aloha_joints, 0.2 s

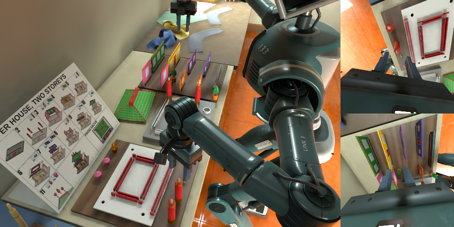R joints 108 59 -93 93 -80 101 -55, 471 -334 232, 0 0 -100, -100 0 0, 30. L joints 88 99 -81 132 -85 95 -88, 282 394 149, 0 0 -100, 86 -51 0, 46. Torso joints 301. Base. Camera 170 835 749, 23 -72 -65, -95 -30 0
[1.531, 1.732, -1.414, 2.296, -1.484, 1.656, -1.534, 0.42, 1.878, 1.028, -1.628, 1.619, -1.398, 1.770, -0.964, 0.27, 0.301, 0.000, 0.000, 0.000]

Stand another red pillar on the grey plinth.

[1.544, 1.734, -1.453, 2.298, -1.508, 1.638, -1.537, 0.42, 1.879, 1.027, -1.627, 1.617, -1.397, 1.772, -0.964, 0.27, 0.300, 0.000, 0.000, 0.000]
